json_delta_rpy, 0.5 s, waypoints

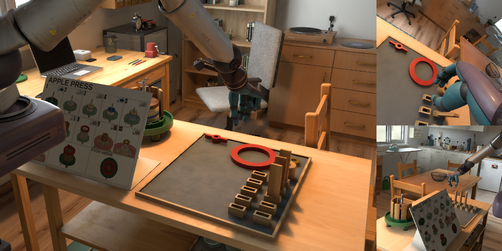R 561 -360 211, 0 -2 -100, 98 -19 0, 24, tips 15 27 125, 24 66 125, 6 67 126, -9 40 65, -21 39 59. Base. Camera -425 -663 651, 82 39 -41, 43 -90 1

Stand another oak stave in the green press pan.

{"arm": {"position": {"x": -79.3, "y": -139.6, "z": -40.3}, "rotation": {"roll": 0.9, "pitch": 0.0, "yaw": 10.2}, "thumb": {"thumb_x": -0.1, "thumb_y": 0.1, "thumb_z": 0.0}, "index": {"index_x": 0.0, "index_y": -0.1, "index_z": 0.0}, "middle": {"middle_x": 0.0, "middle_y": -0.1, "middle_z": 0.0}, "ring": {"ring_x": 0.0, "ring_y": 0.0, "ring_z": 0.1}, "little": {"little_x": 0.2, "little_y": 0.0, "little_z": 0.1}}, "base": {"forward": -0.1, "left": -0.2, "turn_left": 0.0}}
